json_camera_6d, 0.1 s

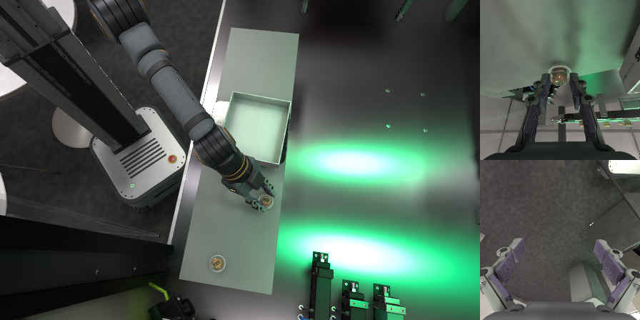R -754 303 496, 3 33 94, 81 -57 17, 106. L 62 96 689, 48 53 70, 50 -82 28, 32. Camera 717, -3 -33 -94
{"right": {"position": [-0.754, 0.303, 0.496], "rotation": [-0.591, -0.755, 0.286, 0.806, -0.567, 0.170], "gripper": 0.106}, "left": {"position": [0.062, 0.096, 0.689], "rotation": [-0.721, -0.219, 0.658, 0.502, -0.818, 0.279], "gripper": 0.032}}

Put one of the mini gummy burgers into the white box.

{"right": {"position": [-0.754, 0.303, 0.496], "rotation": [-0.591, -0.755, 0.286, 0.806, -0.567, 0.170], "gripper": 0.106}, "left": {"position": [0.061, 0.089, 0.667], "rotation": [-0.721, -0.219, 0.658, 0.502, -0.819, 0.279], "gripper": 0.029}}
